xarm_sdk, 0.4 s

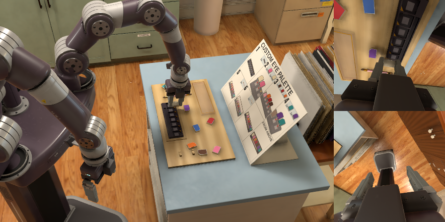R 324 -131 247, 0 0 -100, 0 -100 0, 94. L 346 422 61, -11 5 -99, -83 -55 6, 33. Base. Camera 702 -605 1153, -25 64 -73, 93 36 0
right.set_servo_cartesian([324.1, -131.2, 246.5, -180.0, 0.1, 0.0])
right.set_gripper_position(850)
left.set_servo_cartesian([346.2, 421.9, 60.7, 176.4, 5.6, -57.0])
left.set_gripper_position(298)
base.move(0.0, 0.0, 0.0)

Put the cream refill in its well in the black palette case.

right.set_servo_cartesian([324.0, -130.9, 246.6, -180.0, 0.2, 0.0])
left.set_servo_cartesian([314.4, 444.8, 47.5, 174.5, 7.8, -59.2])
left.set_gripper_position(0)
base.move(0.0, -0.1, 0.0)
